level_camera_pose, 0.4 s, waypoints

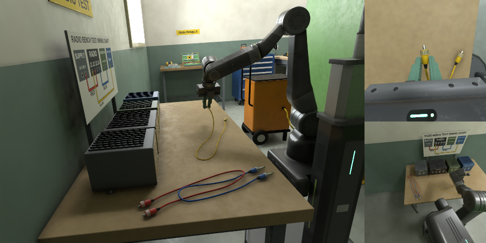R 109 317 1135, -7 94 33, 98 0 20, 15. Base. Camera 414, -2 33 94, 100 6 0
R527579534493594533598500520015 B500500500

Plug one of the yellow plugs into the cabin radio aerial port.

R510575522478594526577501564000
